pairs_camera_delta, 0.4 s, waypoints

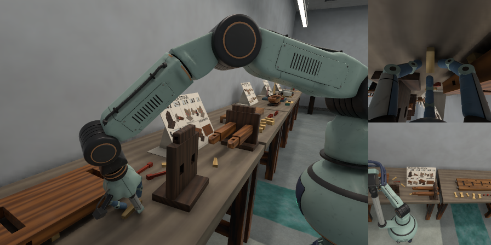R -146 231 599, 12 75 65, -66 -42 62, 39, tips 0 -26 147, 24 14 146, -24 14 147. Base. Camera 399, 4 -97 -25

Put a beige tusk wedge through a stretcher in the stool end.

position x=-2 y=+7 z=-18 rotation rx=-0.2 ry=+0.4 rz=+0.7 grip=-26 thumb thumb_x=+0 thumb_y=+13 thumb_z=+0 index index_x=-10 index_y=-6 index_z=+0 middle middle_x=+12 middle_y=-7 middle_z=-1 | base forward=+0 left=+0 turn_left=+0.0
